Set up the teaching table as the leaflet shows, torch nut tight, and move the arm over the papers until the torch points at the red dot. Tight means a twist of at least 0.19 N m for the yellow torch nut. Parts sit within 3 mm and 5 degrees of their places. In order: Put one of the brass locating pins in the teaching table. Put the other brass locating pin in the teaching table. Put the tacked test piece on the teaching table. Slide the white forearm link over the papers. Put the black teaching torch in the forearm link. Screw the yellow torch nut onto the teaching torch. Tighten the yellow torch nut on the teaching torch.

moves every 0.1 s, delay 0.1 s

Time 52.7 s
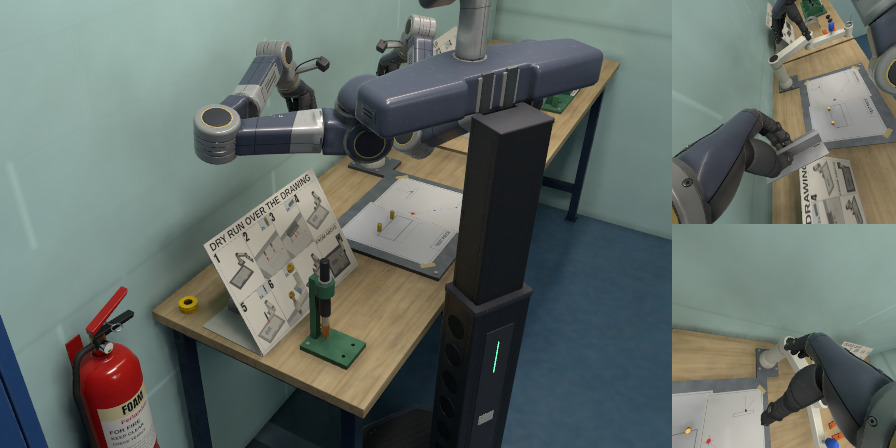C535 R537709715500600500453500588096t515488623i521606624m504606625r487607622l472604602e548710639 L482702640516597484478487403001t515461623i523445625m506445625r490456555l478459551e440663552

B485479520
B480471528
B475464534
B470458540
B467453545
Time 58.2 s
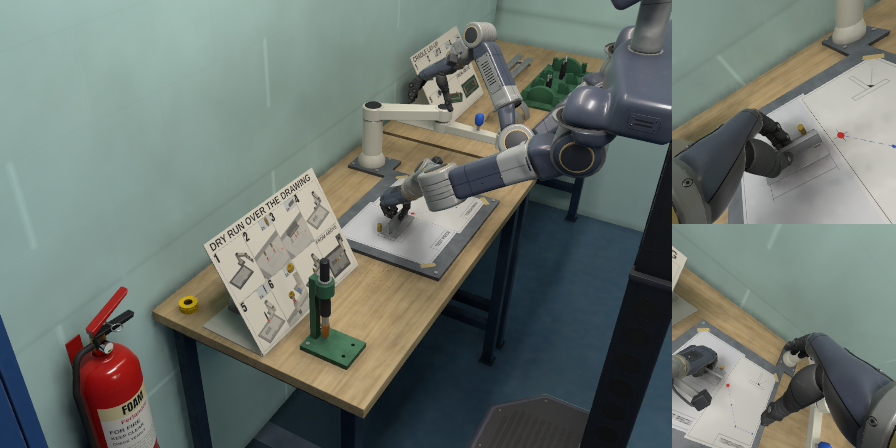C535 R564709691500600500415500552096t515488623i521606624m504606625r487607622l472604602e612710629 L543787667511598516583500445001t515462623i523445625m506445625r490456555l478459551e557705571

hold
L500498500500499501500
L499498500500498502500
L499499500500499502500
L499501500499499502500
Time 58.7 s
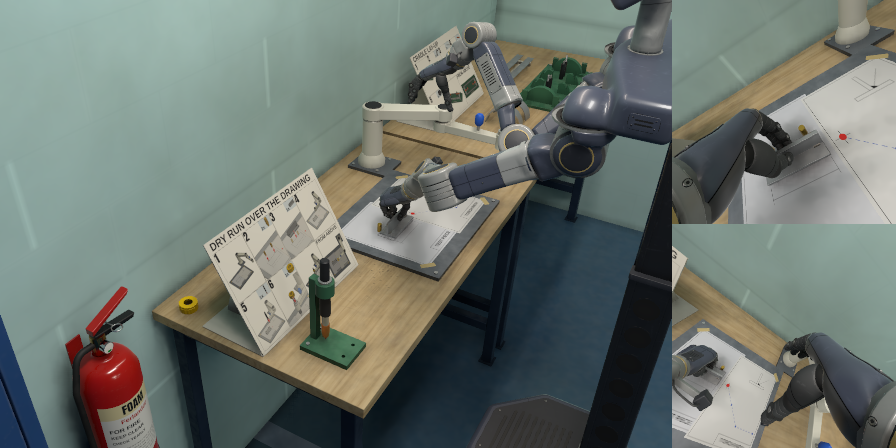C535 R564709691500600500415500552096t515488623i521606624m504606625r487607622l472604602e612710630 L542787667509598516584501446001t515462623i523445625m506445625r490456555l478459551e558706572

L499501500
L500501500
L501500500
L501500499
L501499499
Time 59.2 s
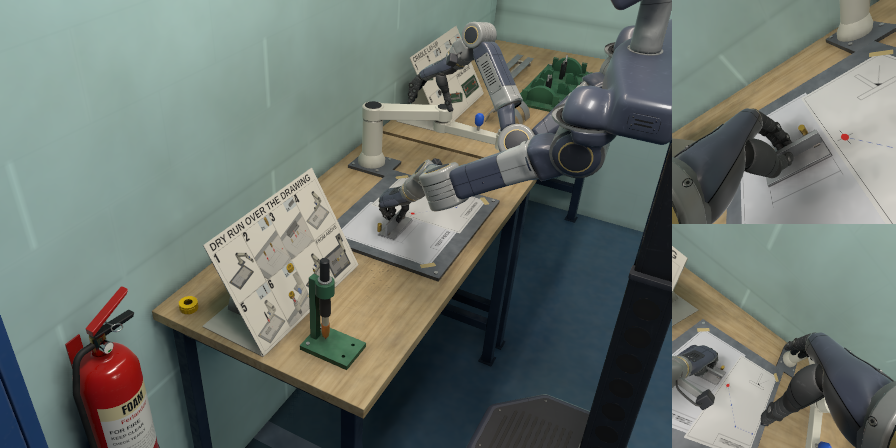C535 R564709691500600500415500552096t515488623i521606624m504606625r487607622l472604602e612710630 L542789668508598516585502447001t515462623i523445625m506445625r490456555l478459551e559706573

L501499499
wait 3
Ri501500500r500492501l500499501
Ri502500500m501500500r500462496l502480507
Rm502500500r502437471l505448498
Ri502500500m502500500r502446450l507437471
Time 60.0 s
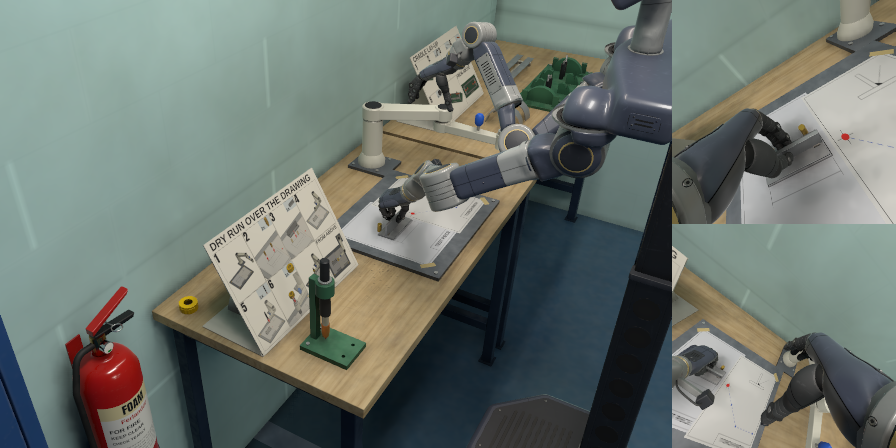C535 R564709691500600500415500552096t515488623i522605624m504606625r487594623l472600605e612710630 L542789668508598516585502447001t515462623i523445625m506445625r490456555l478459551e559706573

Rr502473451l505458452
Rr501495472
Rl500500482
hold
Rr500500499l501500498
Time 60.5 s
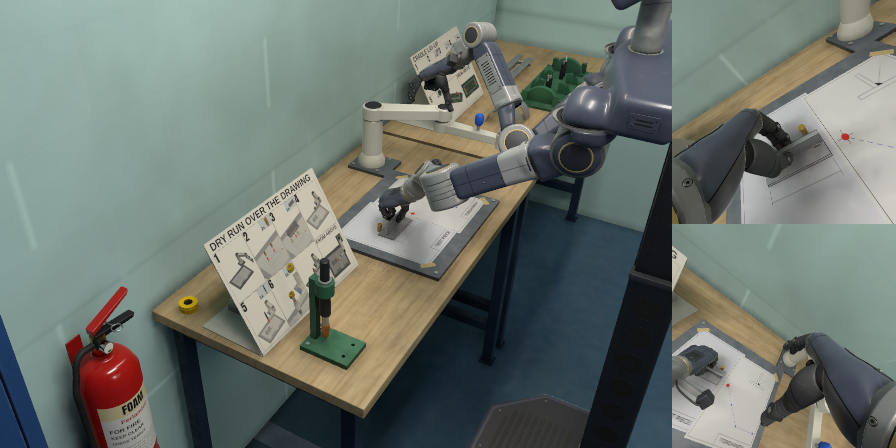C535 R564709691500600500415500552096t515488623i524605624m506606625r490540568l478539562e612710630 L542789668508598516585502447001t515462623i523445625m506445625r490456555l478459551e559706573

R501498501r500500499
R500495505501499502500e499500508 Lt501487495i499507497
R498492508502498503500e499501514
R497489512503497503500e498501518
R497487515504496504500e498500522
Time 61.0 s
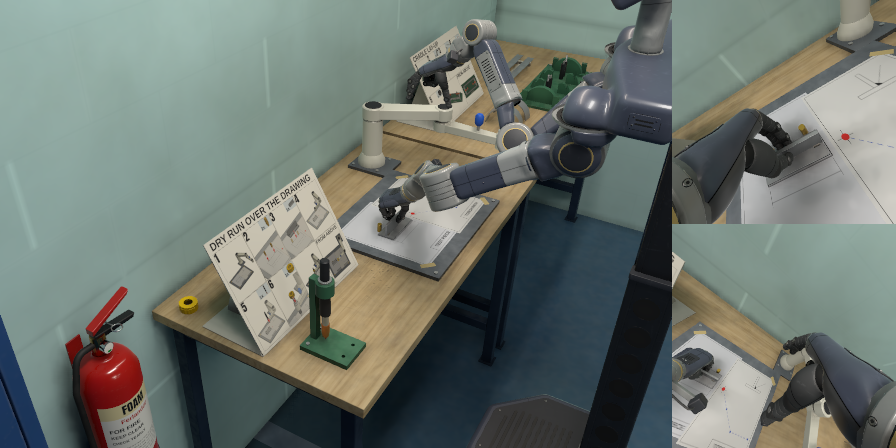C535 R563706694498600502414497551096t515488623i524605624m506606625r490540566l479539560e612710632 L542789668508598516585502447001t514462623i523445625m506445625r490456555l478459551e559706573

R497485518504495505500e499500526
R497483521505495505500e501499531
R498482523506494504500e503499535
R500483525506493504500e505500538
R502484526506493504500e508500541
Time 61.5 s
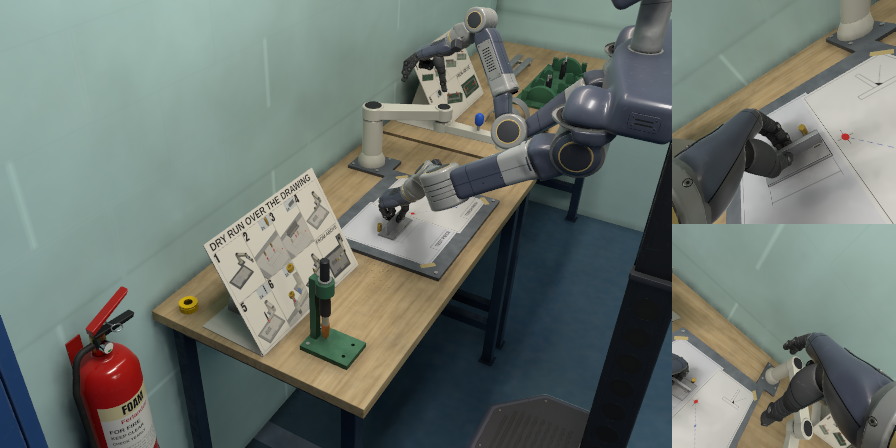C535 R561698705490599511410487541096t515488623i524605624m506606625r490540566l479539560e612710647 L542789668508598516585502447001t514462623i523445624m506445625r490456555l478459551e559706573

R505485527506492503500e512500543
R508488528506492501500e516499544
R511492528506492500500e520500544
R515495528506491499500e524500543
R518499528504492498500e529499542
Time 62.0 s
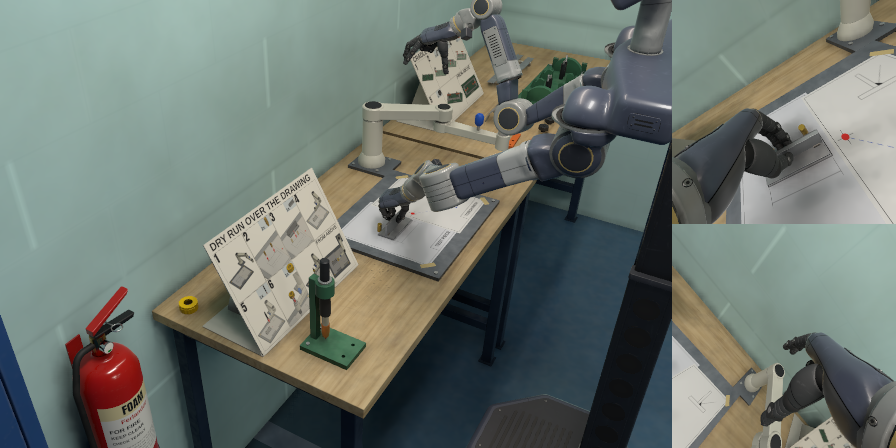C535 R564692721486597520405481525096t515488623i524605624m506606625r490540566l479539560e620710670 L542789668508598516585502447001t514462623i523445624m506445625r490456555l478459551e559706573

R522504527502492497500e533499539
R525509526501492496500e536499536
R528512524500493495500e538499533
R531514523499494495500e540499529
R534516521497495496500e541499525
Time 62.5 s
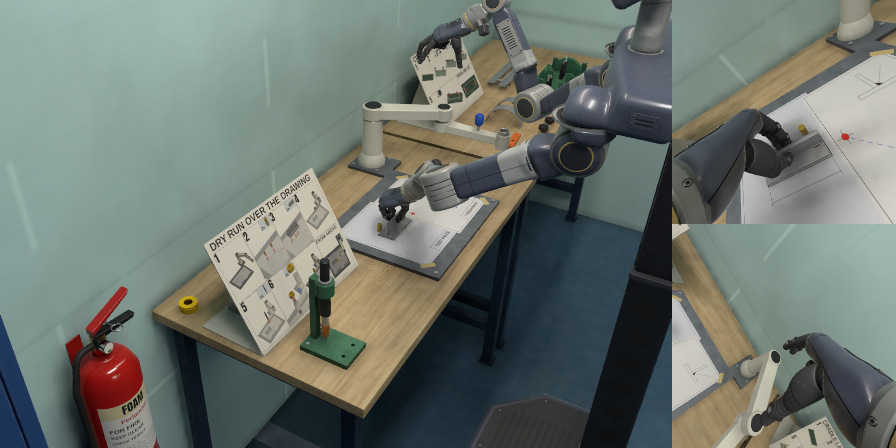C535 R577696736491597522401489510096t515488623i524605624m506606625r490540566l479539560e638709691 L542789668508598515585502447001t514462623i523445624m506445625r490456555l478459551e559706573

R535518518495496496500e540498521
R536518516494496496500e539497517
R536517513494497496500e537496514
R535517510494498497500e535497510
R532516508494498498500e532498507
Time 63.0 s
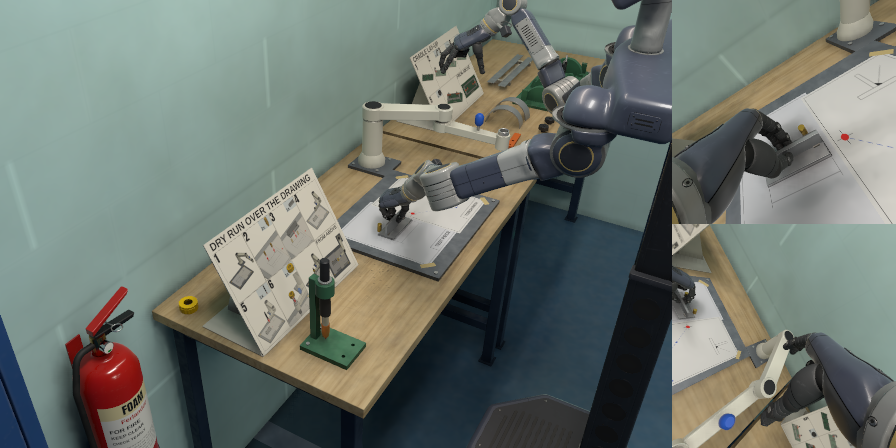C535 R597706745497599512400497504096t515488623i524605624m506606625r490540566l479539560e661709701 L542789668508598515585502447001t514462623i523445624m506445625r490456555l478459551e559706573

R529514506494499498500e528497505
R526511504495500498500e523497503
R522508502496500499500e519498502
R517507501496500500500e514499501
R512504500497500500500e509498501
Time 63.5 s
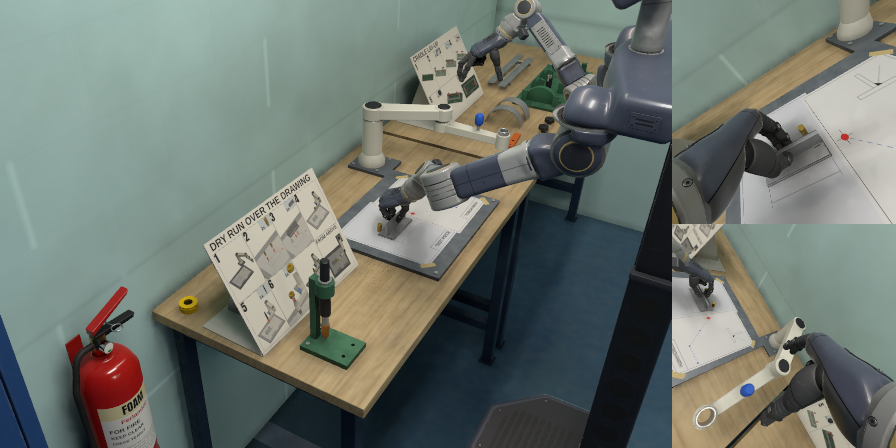C535 R611714748500600502400500503096t515488623i524605624m506606625r490540566l479539560e676708703 L542789668508598515585502447001t514462623i523445624m506445625r490456555l478459551e559706573

R506501499e504498501
R502500498
hold
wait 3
R501498498
R502498497
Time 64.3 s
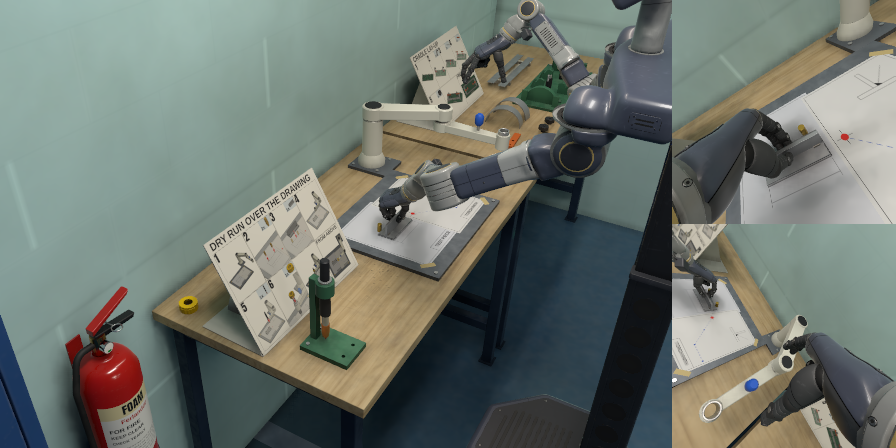C535 R613715748500600500400500503096t515488623i524605624m506606625r490540566l479539560e679708703 L542789668508598515585502447001t514462623i523445624m506445625r490456555l478459551e559706573

hold
hold
hold
R500504498t500507501i500490501m500492500 L501499499t501492498i500504499m500504498
R500511498t500512501i500485501m500488500 L501498499t500499500i500501500m500501500
R501519498t500512501i500486500m500488500 L501491499t500501500i500499500m500499500
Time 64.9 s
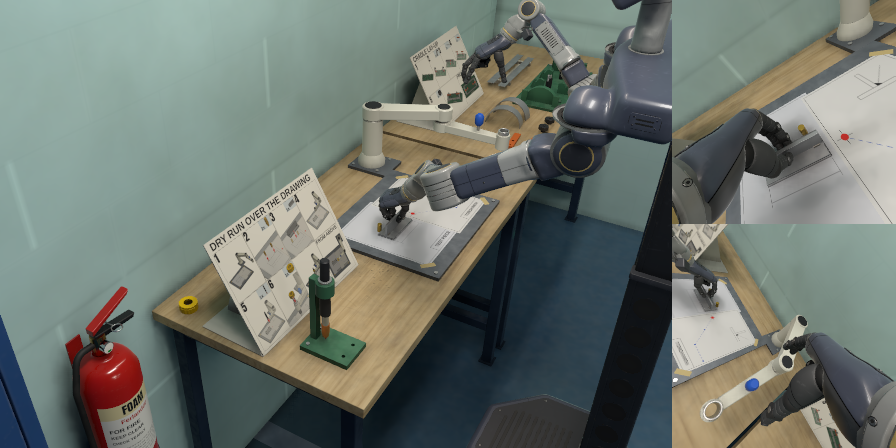C535 R613715748500600500400500503096t515489623i524603625m506605625r490540566l479539560e679709702 L542789668508598515585502447001t514462623i523445624m506445625r490456555l478459551e559706573

R501525498t500513500i500489500m500488500 L501483498t500502500i500497500m500497500
R501529498t500512500i500488500m500488500 L500472497t500503500i500496500m500496500e491488494
R501531498t500513500i500487500m500488500 L500465493t500507500i500492500m500491500r500501502l500501501e487482491
R500532498t500512500i500489500m500488500 L499464481499500501500t501514500i500485500m500485500r500502504l500501504e485481481
R500531498t500510500i500495500m500493500 L498469467497500501500t501513500m500487500r500504505l500501503e486484470
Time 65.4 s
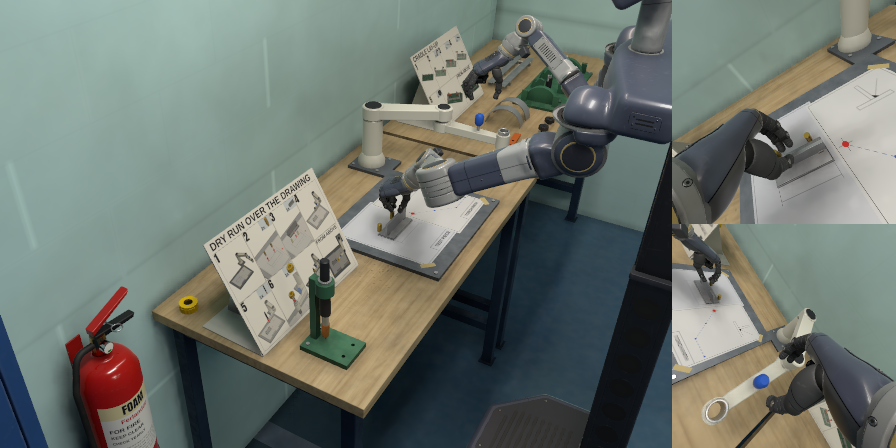C535 R613729748500600500400500503058t515509624i524580625m506584625r490540566l479539560e680716697 L542778667507598516585502447011t514466624i523440625m506440625r490457556l478459551e555701570

R500526498t500503500i500498500m500495500 L497479456496500501500r500502506l501501505e488487463
R500521498t500502500i500499500m500496500 L497488450496500502500m500497500r500501503e491490460
R501518498i500498500m500498500 L498495448495500502500r500501503l500500503e495493459
R501518499t500508499i499495499m500496499r500501498l500501498 L497498448495500501500r500500502l500500502e498493460
R501517499t500502500i500499500m500498500r500500499l500500499 L497500449495501501500i501499500e501493460
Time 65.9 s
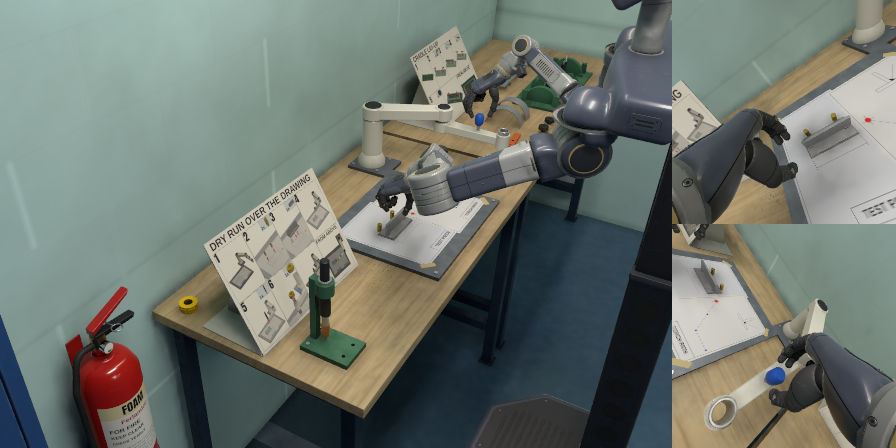C535 R613744747500600500400500503042t515518624i524574625m506575625r490540566l479539560e680722692 L540768644504599510585502447036t515479624i523428625m506427625r490460563l478460557e549695550

R500515498i500501500m501500500 L497501449495501502500r500499503l501501502e503492460
R500513499m500501500r500500501l500500501 L497500450496500502500r500500502e505491463
R501511499i500502500m500501500 L498500454496500501500e505488467
R501506498t500499500 L499500466497500501500
L499500478498500501500
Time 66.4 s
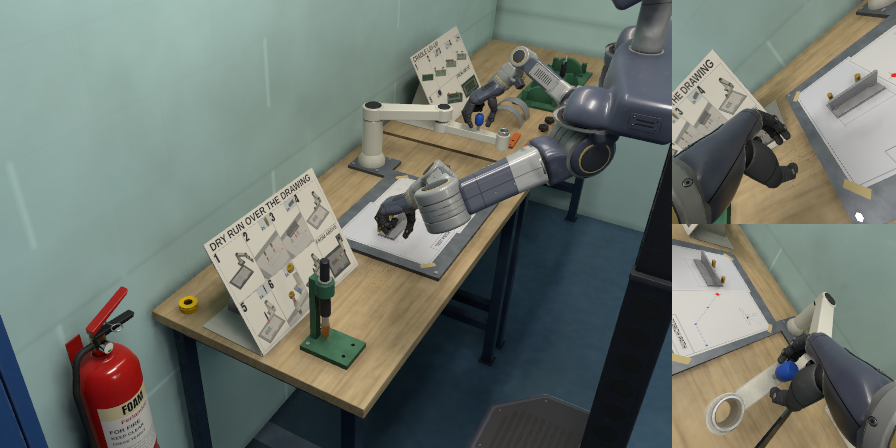C535 R613752748500600500400500503039t515520624i524574625m506574625r490540566l479539560e680724690 L538768618501600502585500447037t515479624i524427625m506427625r490460566l479461559e551690528

L500500489
hold
R500499500
hold
hold
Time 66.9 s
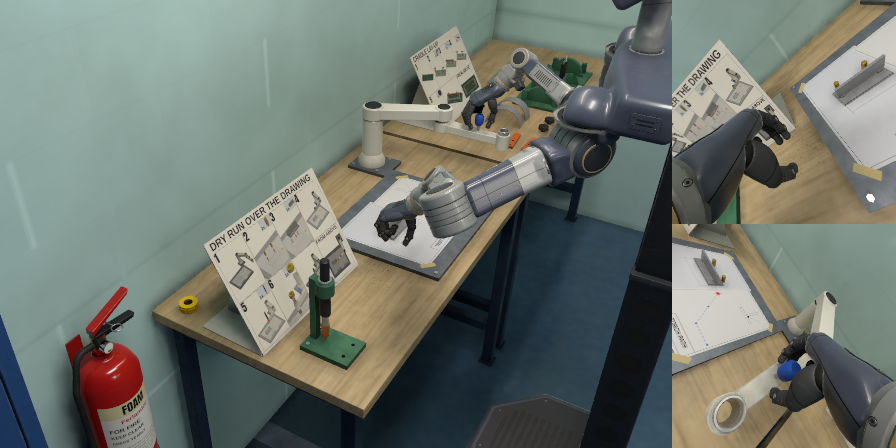C535 R613753748500600500400500503040t515519624i524574625m506574625r490540566l479539560e680724689 L537768612500600500584500446037t515479624i524427625m506427625r490460566l479461559e552689523

hold
hold
L500500498
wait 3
Rt500505500i500495500m500495500
R502499499
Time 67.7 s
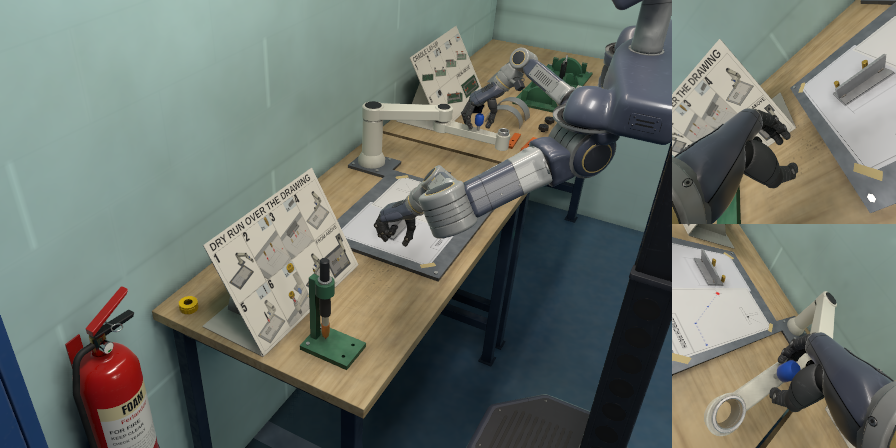C535 R613753748500600500400500503039t515520624i524574625m506573625r490540566l479539560e680724689 L537768612500600500585500447037t515479624i524427625m506427625r490460566l479461559e552689523

Rt500505500m500495500
Rt500504500i500495500m500495500
Rt500504500m500495500
Rt500504500i500496500m500495500
Rt500504500i500495500m500495500
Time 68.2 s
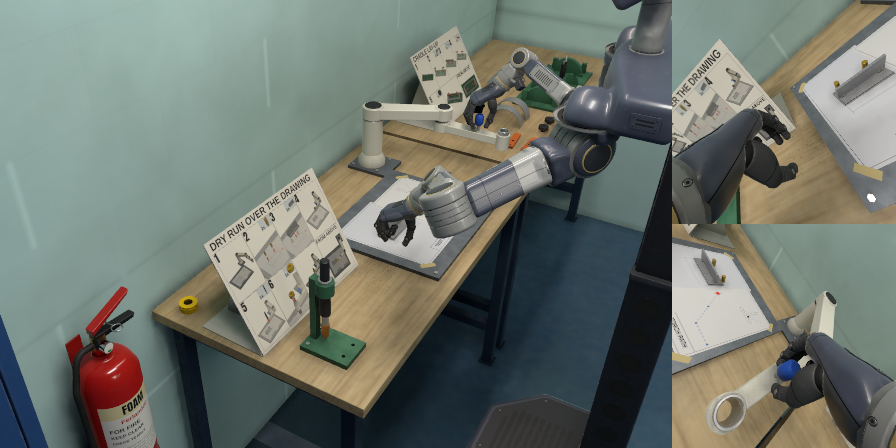C535 R613753748500600500400500503024t515527624i524566625m506565625r490540566l479539560e680724689 L537768612500600500585500447037t515479624i524427625m506427625r490460566l479461559e552689523

Rt500504500m500495500
Rt500504500i500495500m500495500
Rt500504500i500495500m500495500
Rt500504500i500495500m500496500
Rt500505500i500500499m500499500
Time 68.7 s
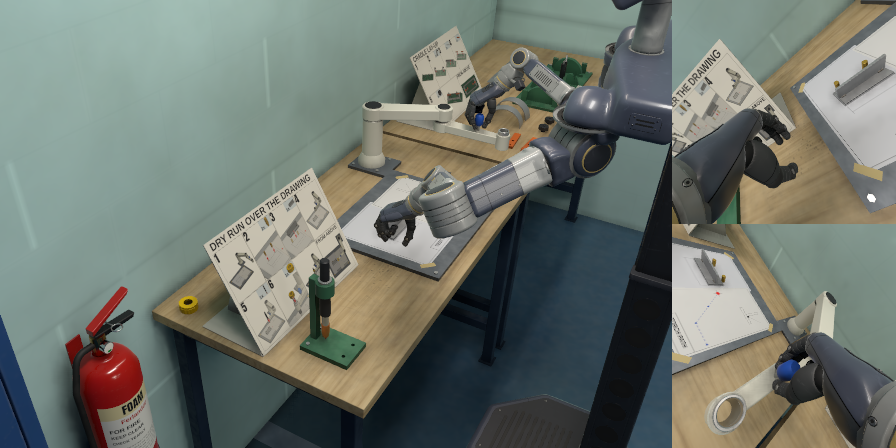C535 R613753748500600500400500503012t515533624i524561626m506559626r490540566l479539560e680724689 L537768612500600500585500447037t515479624i524427625m506427625r490460566l479461559e552689523

Rt500501499i500498499m500499499
Rt500508497i499495498m500496498r500500499l500500499
Rt501514495i498491498m500492497r500500497l501500497
Rt502518493i498489496m499490495
R500498496500501500500t502517494r500500497
R498497493500504500500r500500497l501500498
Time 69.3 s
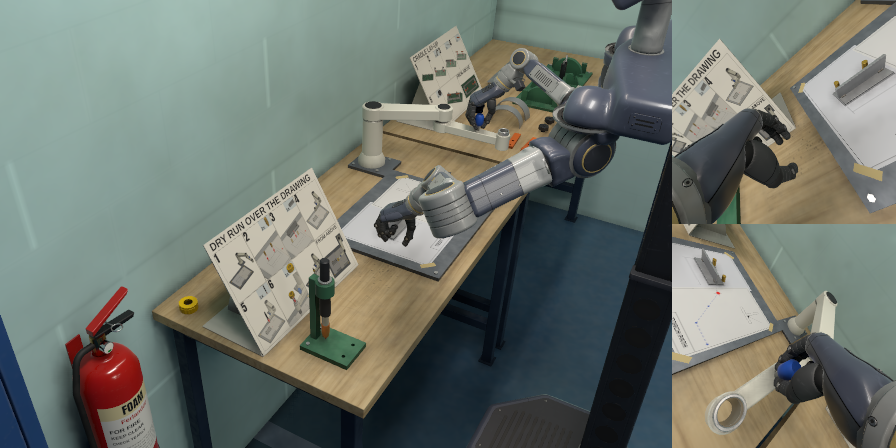C535 R613753748500600500400500503006t515537623i524559625m506556625r490540564l479539557e680724689 L537768612500600500585500447037t515479624i524427625m506427625r490460566l479461559e552689523

R495497487500507499500i498491497m500493497l501500498
R492497482500510500500r500500497l500500498
R489497478500512500500m500494498r500500497l500500498
R486497475500513500500
R484497474500515500500r500501497l500501498
